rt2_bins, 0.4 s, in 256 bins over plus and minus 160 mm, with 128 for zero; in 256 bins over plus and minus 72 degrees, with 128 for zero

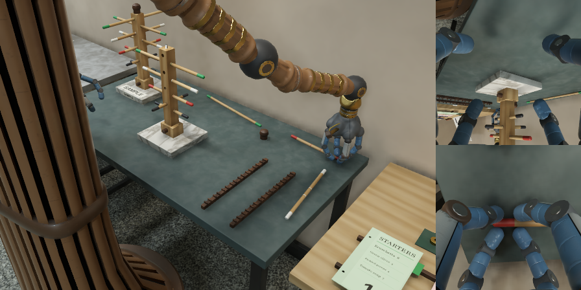R 697 -591 778, 0 0 -100, 86 52 0, 25, tips 0 -22 179, 23 0 179, 0 23 179, -23 0 179. L 333 323 881, 24 -49 -84, 37 84 -39, 120, tips 0 70 179, 70 0 179, 0 -70 179, -69 0 179. Camera -573 -856 1657, 70 44 -56, 53 -84 1

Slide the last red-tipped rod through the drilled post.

0 128 128 128 128 128 128 240 128 134 128 122 128 128 128 122 128 133 128 128 128 128 128 128 128 128 99 128 128 128 128 128 128 128 128 128 128 128 128
